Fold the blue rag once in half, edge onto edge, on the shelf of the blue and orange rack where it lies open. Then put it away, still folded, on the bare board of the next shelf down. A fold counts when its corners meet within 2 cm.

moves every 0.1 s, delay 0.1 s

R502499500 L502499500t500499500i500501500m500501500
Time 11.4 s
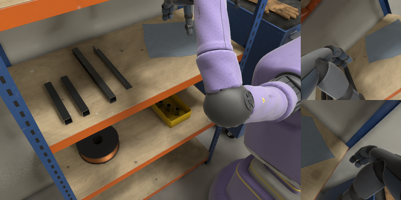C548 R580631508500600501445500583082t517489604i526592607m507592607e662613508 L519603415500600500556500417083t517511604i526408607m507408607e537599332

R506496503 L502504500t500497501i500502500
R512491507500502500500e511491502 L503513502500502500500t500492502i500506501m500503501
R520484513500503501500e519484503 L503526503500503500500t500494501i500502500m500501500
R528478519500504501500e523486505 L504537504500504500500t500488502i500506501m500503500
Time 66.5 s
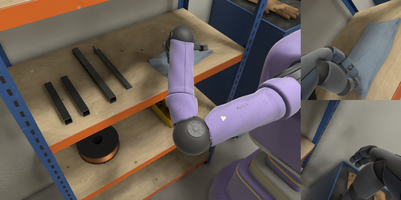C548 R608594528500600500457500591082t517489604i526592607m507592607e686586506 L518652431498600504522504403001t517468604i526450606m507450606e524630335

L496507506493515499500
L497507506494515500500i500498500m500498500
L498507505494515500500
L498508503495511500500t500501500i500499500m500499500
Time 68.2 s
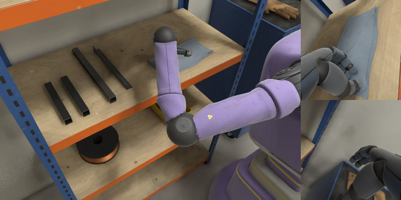C548 R608594528500600500457500591082t517489604i526592607m507592607e686586506 L515663434498599490490490401012t517474605i526446606m507446606e521644349

L501502500
Li500498501m500498501
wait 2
L501501498500500500500t500503500i500494501m500494501
L501501497501500500500t500505500i500491501m500491501
L501502496502500500500i500491501m500491501
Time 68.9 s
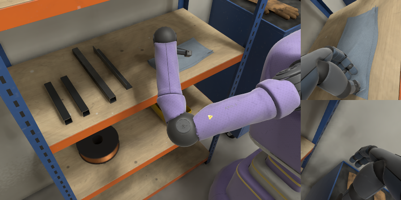C548 R608594529500600500457500591082t517489604i526592607m507592607e686586506 L515663434498600490490490401013t517474605i526446606m507446606e521644349

L501502496t500505500i500490501m500490501
L501502496501500500500i500491501m500491501
L501502497501500500500t500504500i500490501m500490501
L501502496501500499500i500492501m500492501
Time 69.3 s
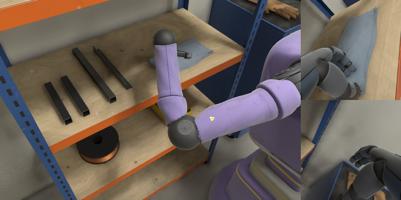C548 R608594528500600500457500591082t517489604i526592607m507592607e686586506 L515663433499600493490493401027t517480605i526438606m507438606e522642346

L501503496501500499500
L501503497503500500500
L501504497505500500500t500498500
L501504497506500499500t501494499i500503500m500501500
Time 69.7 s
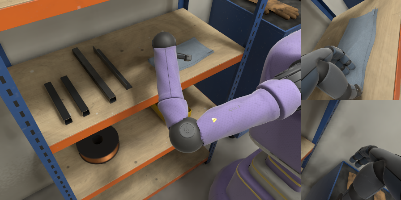C548 R608594528500600500457500591082t517489604i526592607m507592607e686586506 L515663432499600497490497401034t517482605i526432606m507432606e523641342

L501504498506500499500t501489498i500508498m500504499
Lt501484497i500512498m500507499
Lt501486497
L501503500501500500500t501492498i500506499
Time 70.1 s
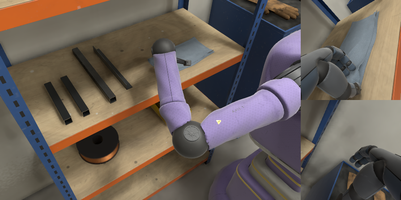C548 R608594528500600500457499591082t517489604i526592607m507592607e686586506 L514663432500600505490505401027t517478605i526436606m507436606e524638337

Lt500499501i500503500
Lt499503502i500501501
Lt499505502i500500501m500498501
Lm500499501
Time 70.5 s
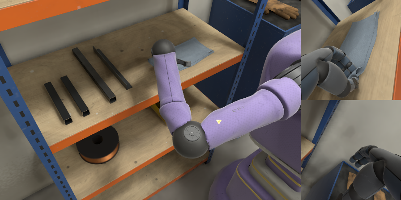C548 R608594529500600500457500591082t517489604i526592607m507592607e686586506 L514663432500600506490506401010t518467603i526441605m507441605e524637337

L501502499498501500500t499506502i500500501
L502501499496501501500t499506502
L502501499496500501500i500499501
L502501499496500500500
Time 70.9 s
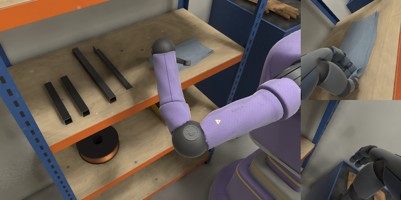C548 R608594528500600500457499591082t517489604i526592607m507592607e686586506 L514663432500600504489504401013t517470604i526441606m507441606e524639338

L501501499496500500500
L501501499496500501500
L502501499495500501500
Lt500501500
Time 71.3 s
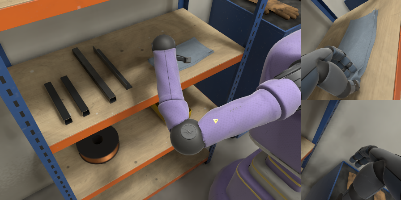C548 R608594528500600500457500591082t517489604i526592607m507592607e686586506 L514663432500600500489500401017t517473605i526441606m507441606e523640341

L501501499497500500500
hold
hold
L501501498
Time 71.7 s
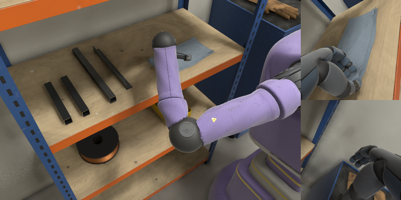C548 R608594529500600500458500591082t517489604i526592607m507592607e686586506 L514663432499600496490495401018t517474605i526440606m507440606e523641343

L501501496500500500500t500503500i500499500m500498500
L501501495t500510501i500494501m500494501
L501501495i500496500m500496500
L501501496t500513500i500490500m500490500
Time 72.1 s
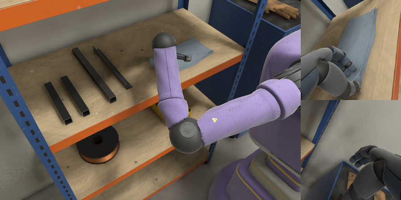C548 R608594529500600500458500591082t517489604i526592607m507592607e686586506 L514663432499600496490496401023t516477605i526438606m507438606e523640342

L501501497i500490500m500490500
Li500491500m500491500
L501500499i500494501m500494501
L501494499i500496501m500496501
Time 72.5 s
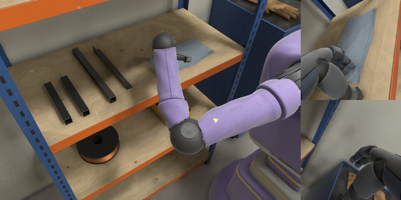C548 R608594528500600500457499591082t517489604i526592607m507592607e686586506 L514663431499600496490496401044t516489605i526429606m507429606e523639341

L502488499
L502483498i500501500m500501500
L503482497t500496500i500504500m500504500
L504484496501494500500i500505500m500505500
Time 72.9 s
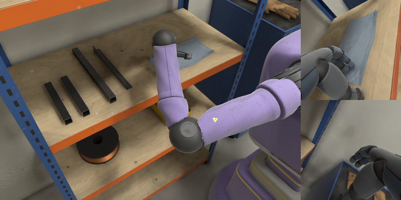C548 R608594529500600500458500591082t517489604i526592607m507592607e686586506 L514659430499600496490495401049t516490605i526426607m507426607e522639342

L505487495502488500500t500495500i500510500m500510500
L506489492502485501500t500496500i500505500m500505500
L508490491502484500500t500491500i500510500m500510500
L508490492502485500500t500498500i500503499m500502499
